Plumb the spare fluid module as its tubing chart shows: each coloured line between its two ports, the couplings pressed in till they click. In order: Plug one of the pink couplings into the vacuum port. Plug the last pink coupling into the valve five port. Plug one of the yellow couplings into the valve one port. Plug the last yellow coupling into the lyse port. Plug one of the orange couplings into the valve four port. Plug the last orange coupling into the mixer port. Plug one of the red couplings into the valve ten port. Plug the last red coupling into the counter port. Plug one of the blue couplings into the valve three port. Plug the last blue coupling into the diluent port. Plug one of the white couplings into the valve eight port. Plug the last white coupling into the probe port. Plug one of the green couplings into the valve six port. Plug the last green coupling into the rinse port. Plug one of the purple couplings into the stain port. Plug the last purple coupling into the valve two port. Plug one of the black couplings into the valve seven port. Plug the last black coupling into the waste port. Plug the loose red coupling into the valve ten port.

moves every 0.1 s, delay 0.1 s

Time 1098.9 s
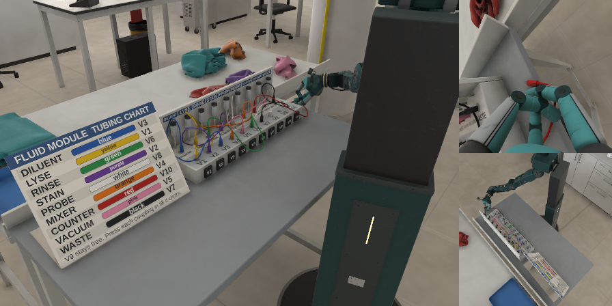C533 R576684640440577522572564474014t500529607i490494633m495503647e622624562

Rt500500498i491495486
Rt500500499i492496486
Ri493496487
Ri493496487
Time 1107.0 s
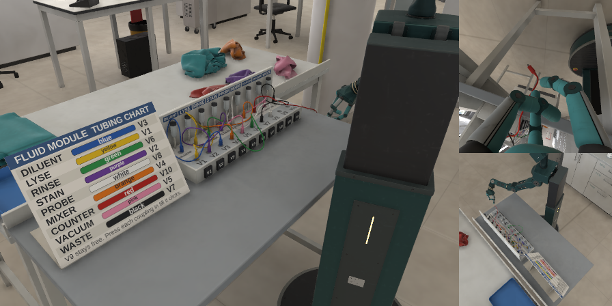C533 R617700632442579481532501405026t500529607i515509652m485509653e639650562

R499508501487512505500
R497509501488511505500
R493511499490508504500
R489514497493505503500
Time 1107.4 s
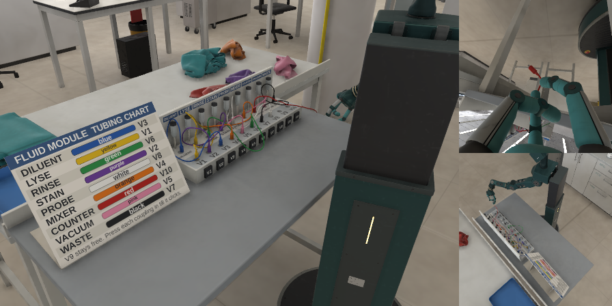C533 R615703632432570477516484403026t500530607i515509652m485509653e640644566

R488512497497503502500
R491509497
R495506498
hold
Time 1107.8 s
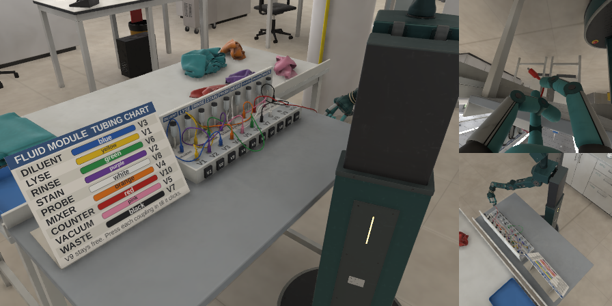C533 R611707631429566477512478403026t500530607i515509652m485509653e639644566

hold
hold
R496504498500501500500
R492508497500502500500
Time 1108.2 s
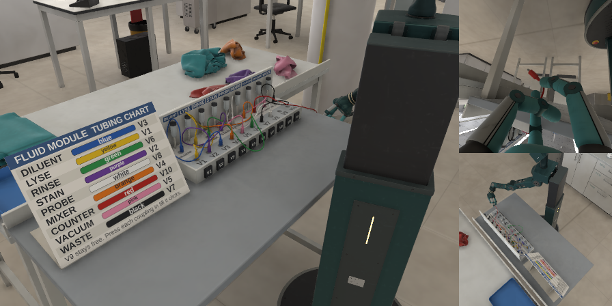C533 R611708631429566477511479403026t500529607i515509652m485509653e639644566

R490510496
R491508497
R492507498
R494506498
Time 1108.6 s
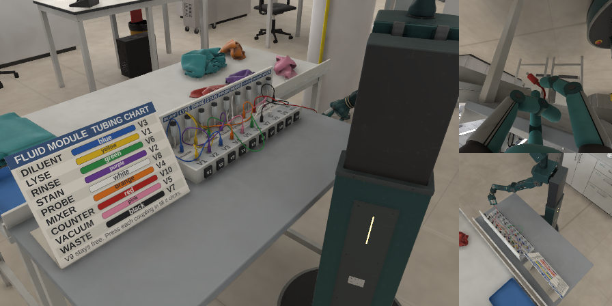C533 R607712629428566478510479403026t500530607i515509652m485509653e636649563

R496504498
R497502499
hold
hold
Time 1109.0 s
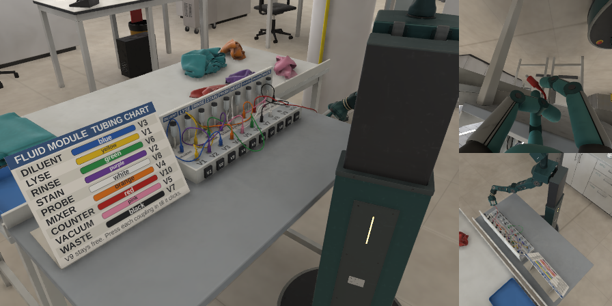C533 R605713629428566478510479403026t500529607i515509652m485509653e635651563

hold
Ri483490491m517490491
Ri481489489m519489489
Ri482489488m518489488
Ri483490487m517490487
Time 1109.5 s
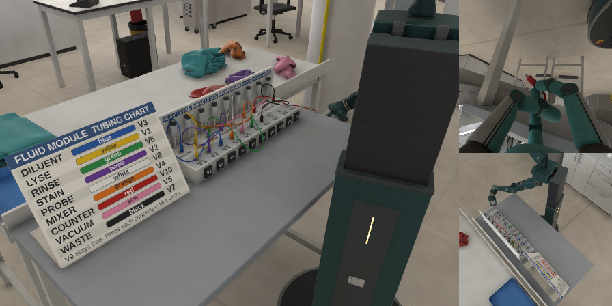C533 R605713629428566478510479403015t500530607i508505649m492505649e635650563

hold
hold
Rt500500499
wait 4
R500499500
R500496500e500495500
R500491500e500490500
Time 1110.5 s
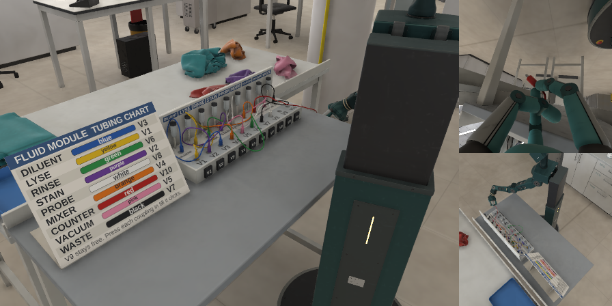C533 R605713629428566478510479403015t500529606i508505649m492505649e635651563

R500485500e500484500
R500480499e500481500
R500476499e500479499
R500473500e500480498
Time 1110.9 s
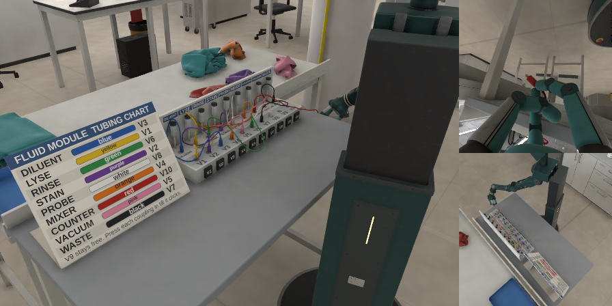C533 R605707629428566478510479403015t500529606i508505649m492505649e635645563

R500474500e500481498
R500476500e500481498
R500479500e500479500
R500480500e500479500
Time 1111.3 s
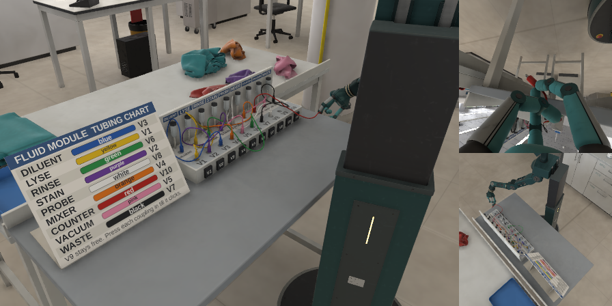C533 R605696629428566478510479403015t500529606i508505649m492505649e635636562

R500480500e500479500
R500479499e500480500
R500480499e500479500
R500479500e500479500
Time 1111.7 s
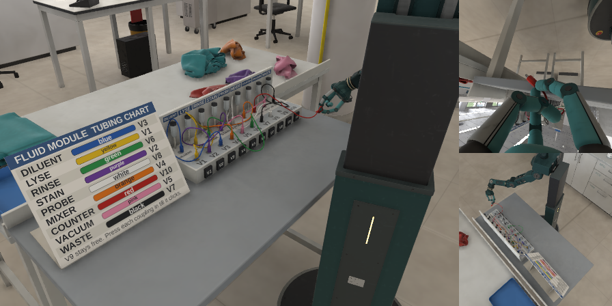C533 R605687629428566478510479403015t500529606i508505649m492505649e635628562

R500479500e500479500
R500478500e500479500
R500478500e500479500
R500480500e500478501
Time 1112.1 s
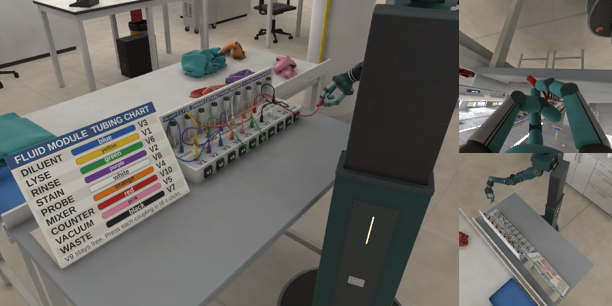C533 R605679629428566478510479403015t500529606i508505649m492505649e635619562

R500480500e500478501
R500480500e500479500
R500478500e500480499
R500478500e500479499
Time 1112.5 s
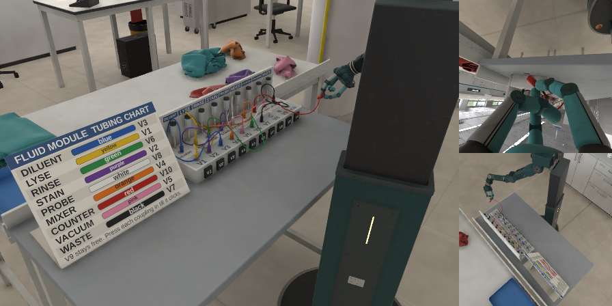C533 R605670629428566478510479403015t500529606i508505649m492505649e635610562

R500480499e500478500
R500479500e500478500
R500479500e500478500
R500482500e501476502
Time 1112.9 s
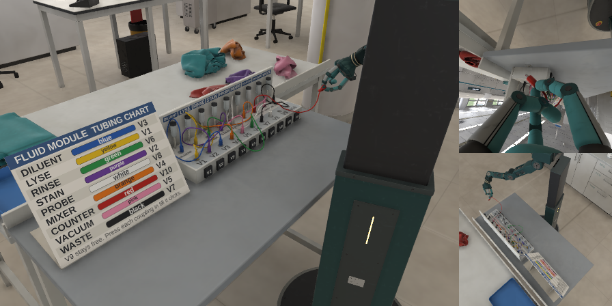C533 R605661629428566478510479403015t500529606i508505649m492505649e635601562

R500486500e501475503
R500491500e501484502
hold
hold
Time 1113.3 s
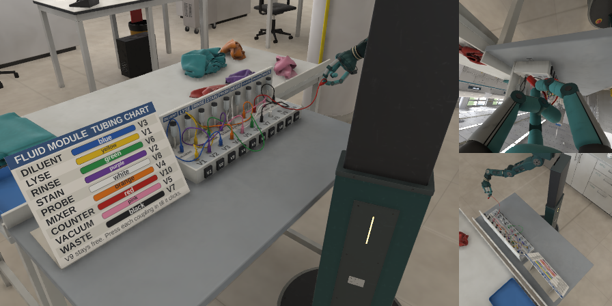C533 R605655629428566478510479403015t500529606i508505649m492505649e635592563

hold
hold
hold
R498497500504495499500
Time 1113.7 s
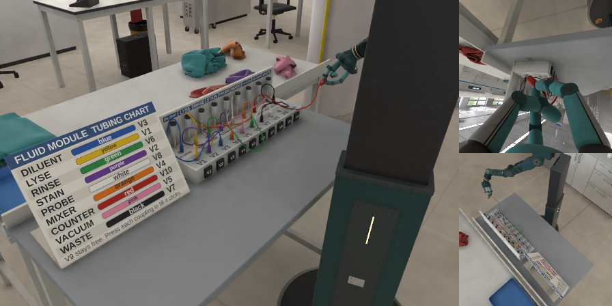C533 R605655629428566478510479403015t500529606i508505649m492505649e635592563

R495495500507490497500
R493494501509487495500
R492494501510486494500
R491494500511485494500
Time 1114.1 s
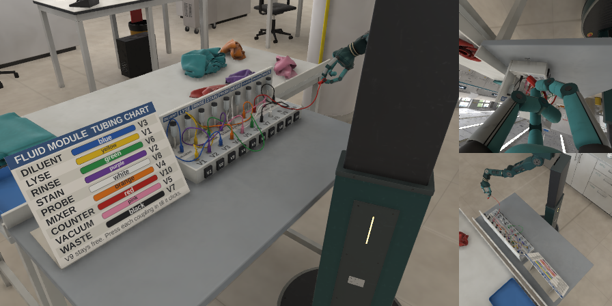C533 R603653629436572475523488403015t500529606i508505649m492505649e633592563

R492494499511485495500
R492494499510485495500
R492494499510485495500
R492494500511484495500
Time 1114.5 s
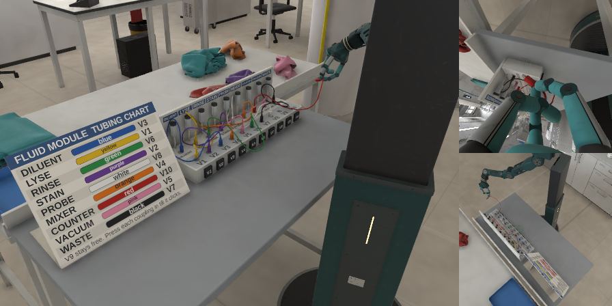C533 R600651629447581475543500410013t500529606i507504648m493504649e630593563

R491494499511484495500
R491494499510485495500
R492494499510485494500
R492494499511485494500
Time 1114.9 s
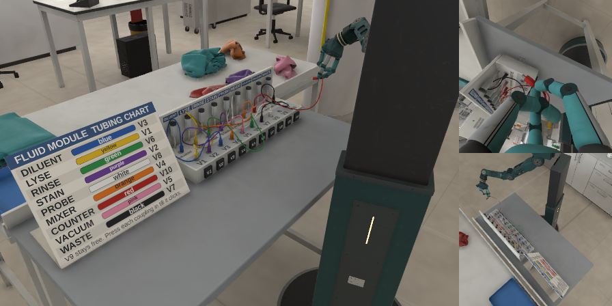C533 R597649629460589477563509423013t500529606i507504648m493504649e626594562

R492495498511485495500
R491495498510484495500
R492494499510484495500
R492494499510485495500
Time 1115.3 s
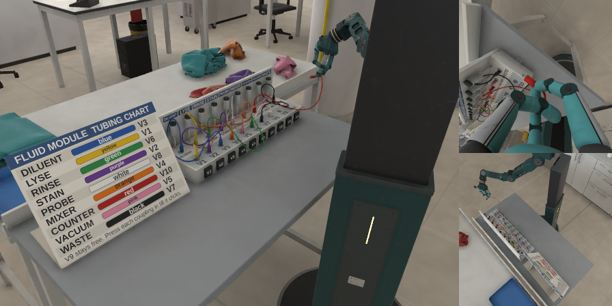C533 R594647628472595484580514441013t500529606i507504648m493504649e623596561

R492496498510485494500
R492496497511485494500
R492495497511485495500
R492495497510485495500
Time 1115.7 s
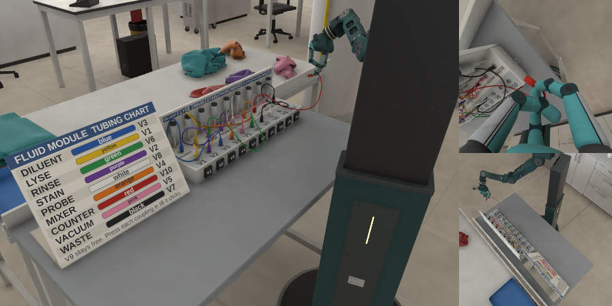C533 R591645628482598495592514463013t500529606i507504648m493504649e619598559

R492495497510485495500
R492495497511485494500
R492496497511485494500
R492496496510485495500
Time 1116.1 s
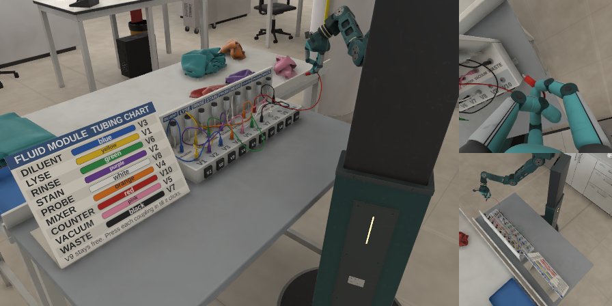C533 R587643627490599508598511486013t500529606i507504648m493504649e616601556

R493495496510484495500
R493496496510485494500
R493496496510485494500
R492496495510485495500
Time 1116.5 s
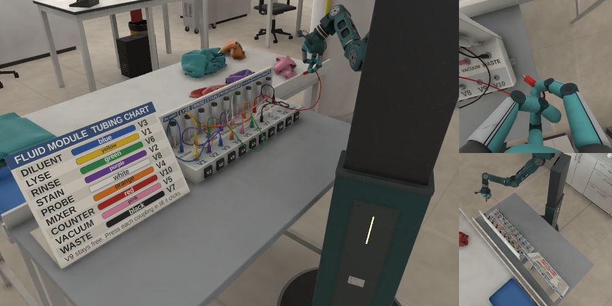C533 R584641626496598521600503509013t500529606i507504648m493504649e613604553

R493496495511485495500
R493497495511485494500
R493497494510485494500
R493496495510485495500
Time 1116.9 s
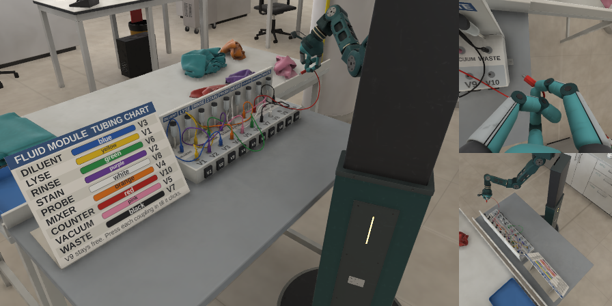C533 R581639624497593536595491531013t500529606i507504648m493504649e611607549

R494497495510486495500
R496498497506491497500
hold
R500500500500499500500
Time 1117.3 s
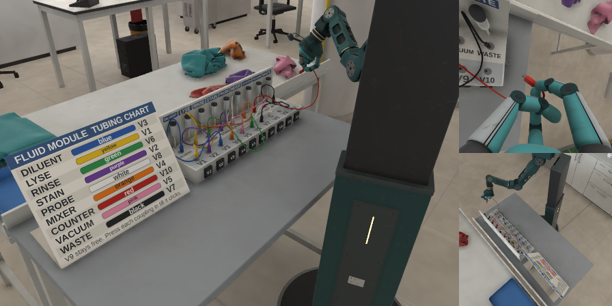C533 R579638623495589545588482545013t500529606i507504648m493504649e610610545

hold
hold
R498498497505494498500
R495497495509488495500
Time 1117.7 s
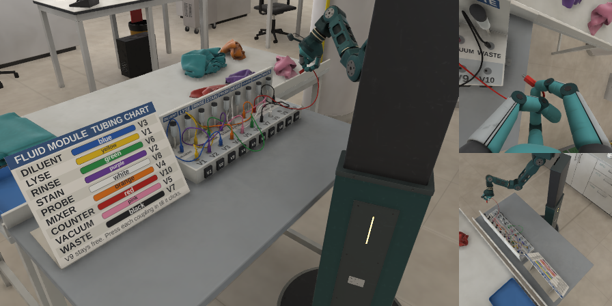C533 R579638623495589546587481546013t500529606i507504648m493504649e610610545

R493497493511485494500
R493498492511485494500
R494498492511485495500
R494499493510485494500
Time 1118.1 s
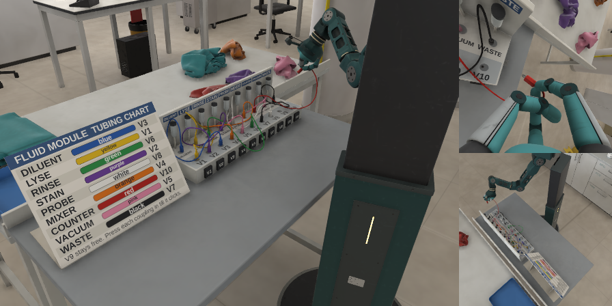C533 R576637620491581558574466559013t500529606i507504648m493504649e609613540

R494499493510484494500
R494499492510484494500
R495499492510485494500
R495500491510485494500
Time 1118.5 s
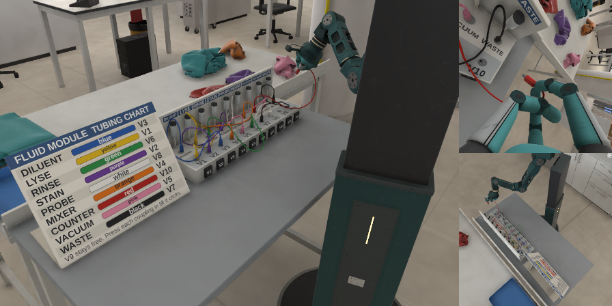C533 R574636617483573567555451568013t500529606i507504648m493504649e610616535

R495501491510485494500
R495500491510484495500
R496501491510484494500
R496501491510484494500
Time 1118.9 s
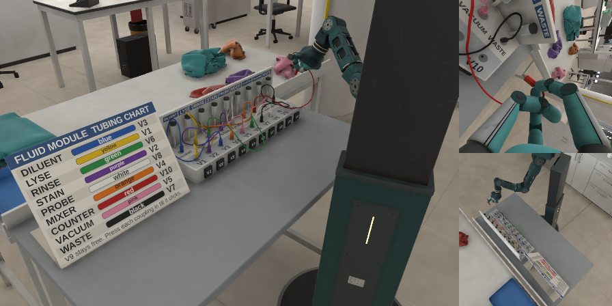C533 R571636614472564572535437569013t500529606i507504648m493504649e610619529

R496501490509485494500
R496501490509485493500
R496502489508484493500
R497502489508484493500
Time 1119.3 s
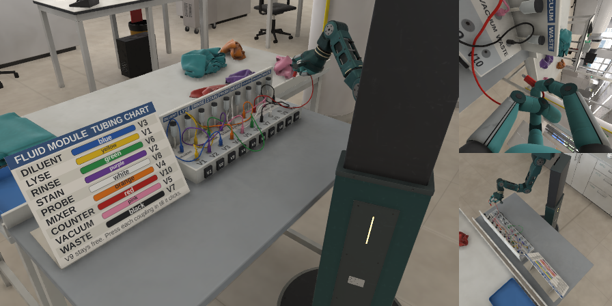C533 R569636609462557573512425565013t500529606i507504648m493504649e611621524

R498502489508484493500
R497502489508484493500
R497503489508484493500
R497503489508484493500
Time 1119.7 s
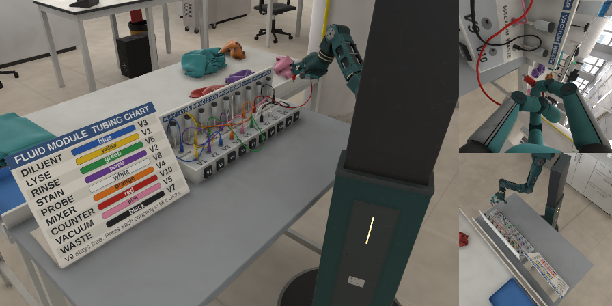C533 R568637604450554568489418556013t500529606i507504648m493504649e613622520

R498504489507484492500
R498506490507484492500
R498510491506486493500
R498517493505489495500
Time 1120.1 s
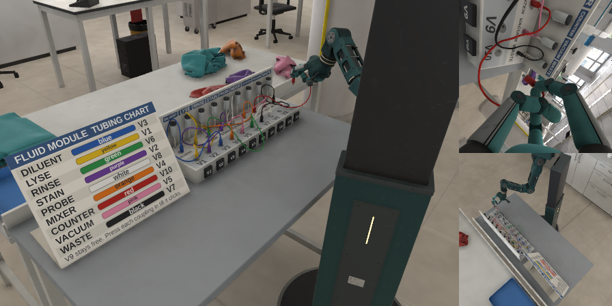C533 R566639600441553561468415542013t500529606i507504648m493504649e614623517

R497530497503493497500
R497542501501496498500
R497540503
R498529504
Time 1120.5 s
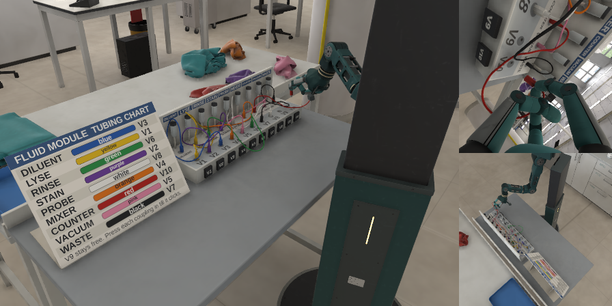C533 R565653599437553557461415536013t500529606i507504648m493504649e615624512

R499519503
R500512501
R500506500
hold
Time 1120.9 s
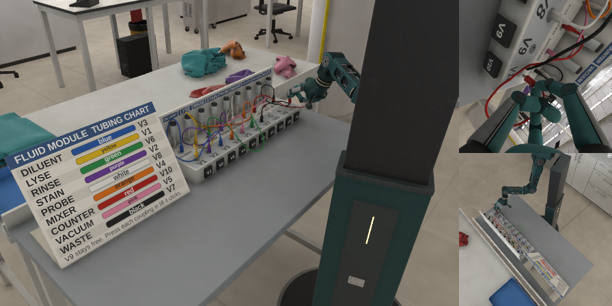C533 R564661600437553557461415536013t500529606i507504648m493504649e615624512

hold
hold
R499502501505500504500
R499505502508499508500
R500506502506499507500
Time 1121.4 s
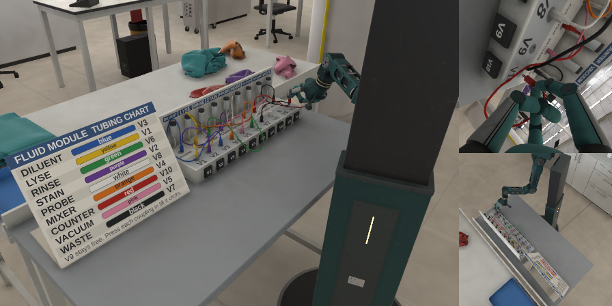C533 R564661600436550559463414534013t500530606i507504648m493504649e616625511

R499504504
R498505505
R498505506
R498506506
